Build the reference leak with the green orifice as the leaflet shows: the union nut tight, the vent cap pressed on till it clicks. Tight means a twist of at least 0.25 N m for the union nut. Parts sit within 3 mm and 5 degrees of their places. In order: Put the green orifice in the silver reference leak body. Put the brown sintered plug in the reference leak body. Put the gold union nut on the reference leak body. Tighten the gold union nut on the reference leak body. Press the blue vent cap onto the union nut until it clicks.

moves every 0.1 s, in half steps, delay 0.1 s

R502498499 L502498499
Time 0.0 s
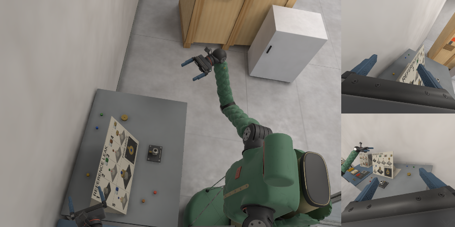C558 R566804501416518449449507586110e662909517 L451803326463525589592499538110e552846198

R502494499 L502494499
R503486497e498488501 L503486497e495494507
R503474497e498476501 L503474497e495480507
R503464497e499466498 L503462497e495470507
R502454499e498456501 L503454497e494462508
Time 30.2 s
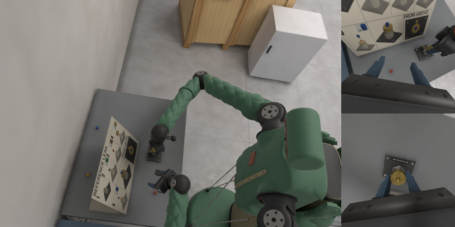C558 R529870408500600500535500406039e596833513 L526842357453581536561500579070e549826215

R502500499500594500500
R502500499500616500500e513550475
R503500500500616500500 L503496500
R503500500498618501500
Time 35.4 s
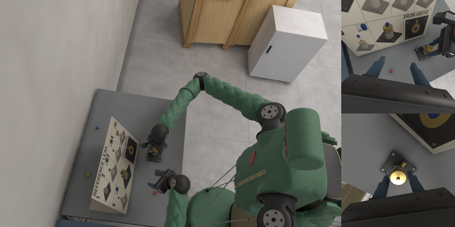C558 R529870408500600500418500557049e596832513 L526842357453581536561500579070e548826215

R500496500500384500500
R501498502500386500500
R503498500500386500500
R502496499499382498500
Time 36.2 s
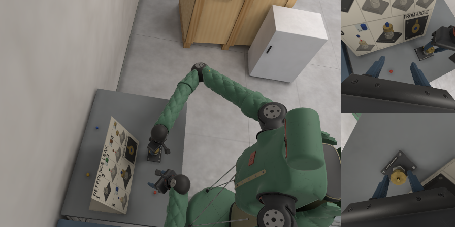C558 R529870408500600501456501410049e591817517 L526842357453581536561500579070e548826215

R503496500500384500500
R500496500500384500460
R502498499500416500460
R502498499500458500460
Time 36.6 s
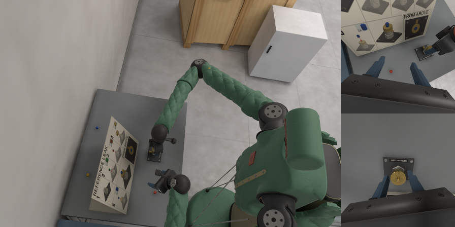C558 R529870408500600500531501405040e589812518 L526842357453581536561500579070e548826215

R503498500500490500460
hold
R503498500500530500500
R503498500500576500500
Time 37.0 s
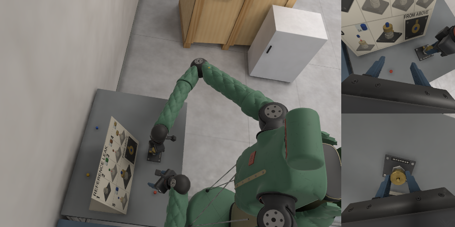C558 R529870408500600500528501404039e589812518 L526842357454581536561500579070e548826215

R503498500500608500500
R503498500500614500500
R503498500500616500500
R503498500500618500500
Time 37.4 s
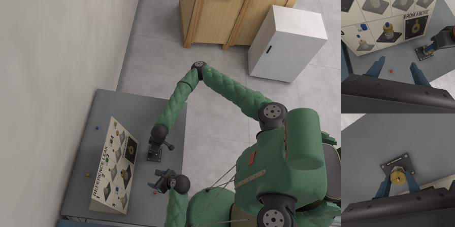C558 R529870408500600501449501414039e591818517 L526842357454581536561500579070e548826215

R503498500500616500500
R503498500500616500500
R503498500500618500500
R503498500500618500500
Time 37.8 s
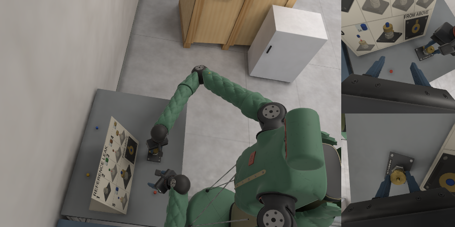C558 R529870407500600500402500481039e593825515 L526842357454581536561500579070e548826215

R504498502500618500500
R504498502500616500500
R504498502500618500500
R504498502500618500500
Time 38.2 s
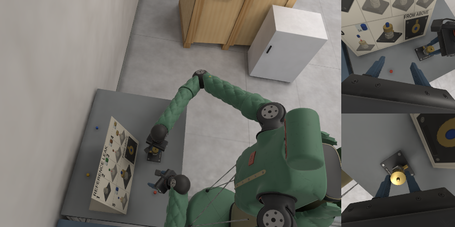C558 R529870408500600500422500562039e596833513 L526842357454581536561500579070e548826215

R504498502500616500500
R506498500500616500500e512550474
R506498500500618500500
R504498499500616500500
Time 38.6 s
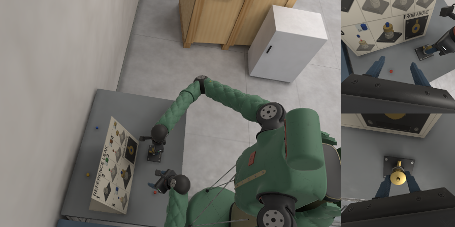C558 R529870408499600500496500600039e600843509 L526842357454581536561500579070e548826215

R504498499499614498500
R504498499499618498500
R504498499499620498500
R504498499500622500500e519564452
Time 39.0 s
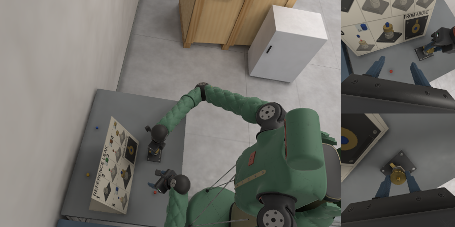C558 R529870408500600500573500568039e603853502 L526842357454581537561500579070e548826215

R504498499500622500500
R504498499500586500500
R504498499499540498500
hold
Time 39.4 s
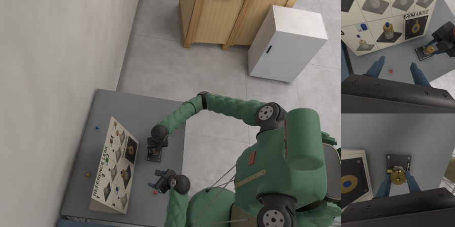C558 R529870408500600500599500513039e606862495 L526842357454581537561500579070e548826215

hold
R503498500500500500500
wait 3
R503498500500498500510
hold
hold
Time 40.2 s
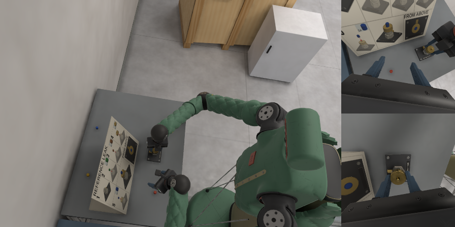C558 R529870408500600500599500513040e607863495 L526842357454581536561500579070e548826215

hold
R501498502500492500500
R503496500500452500500
R503496497500410500500
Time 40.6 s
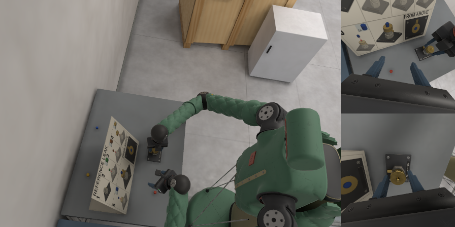C558 R529870408500600500596500526049e606860497 L526842357453581536561500579070e548826215

R502496499498386501500
R503498500500380500500
R503496503500378500500
R503496500499384498500
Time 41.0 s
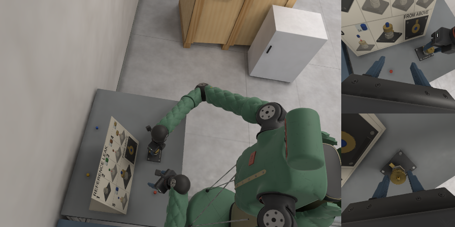C558 R529870408500600500543500590049e601848505 L526842357453581536561500579070e548826215

R502496499497384500500
R502496499498386501500
R503496500500382500500
R501498502500384500500
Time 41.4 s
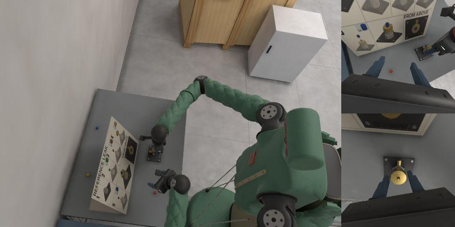C558 R529870407500600500460500592049e598838511 L526842357453581536561500579070e548826215

R501498502500384500500
R503496500500382500500
R502496499499382498500
R502496499499382498500
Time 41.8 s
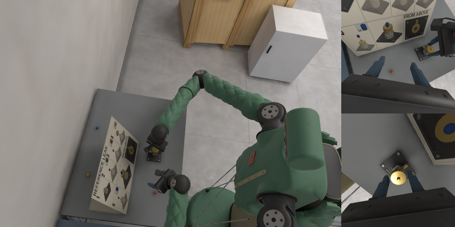C558 R529870407500600500404500529049e595829514 L526842357453581536561500579070e548826215

R503496500500384500500
R503496500498382501500
R503498500499386498500
R502498499500384500500
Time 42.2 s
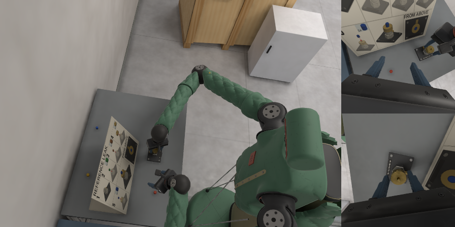C558 R529870408500600500415500447049e592821516 L526842357453581536561500579070e548826215

R500496500500386500500
R503496500500386500500
R503496500500384500500
R503498500500382500500
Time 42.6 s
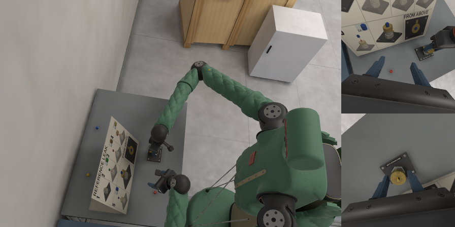C558 R529870408500600501484500401049e590815518 L526842357453581536561500579070e548826215

R502498499500392500460
R500496500500432500460
R502496499500474500460
R503498500500496500460
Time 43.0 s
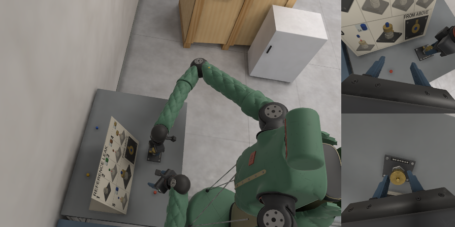C558 R529870408500600500536500407039e589811518 L526842357453581536561500579070e548826215

R504498499500502500490
R503498500500502500490
R503498500500508500490
R503498500500548500500
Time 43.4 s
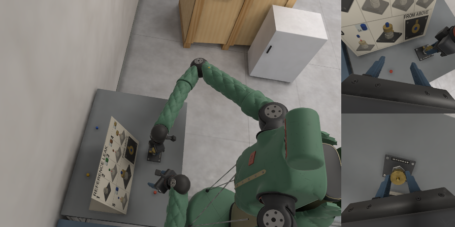C558 R529870408500600500533500406039e589811518 L526842357453581536561500579070e548826215

R503498500500590500500
R503498500500612500500
R503498500500616500500
R503498500500618500500
